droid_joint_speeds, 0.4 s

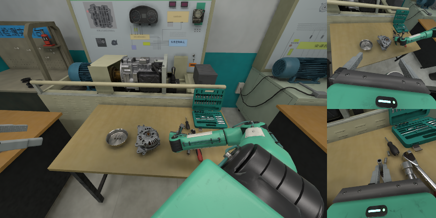R joints 12 64 -50 108 -10 -82 -68, 497 -547 48, 51 -70 -49, -81 -59 1, 10. L joints 56 30 -28 113 -93 87 -5, 558 73 454, 17 -77 -61, -95 -29 11, 110. Torso joints 681. Camera 119 -59 735, 59 -53 -62, -67 -75 0

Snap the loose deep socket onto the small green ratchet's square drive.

[0.00, -0.01, 0.00, -0.01, -0.01, 0.01, 0.00, 1.00, 0.00, 0.00, 0.00, 0.00, 0.00, 0.00, 0.00, 0.00, 0.000]
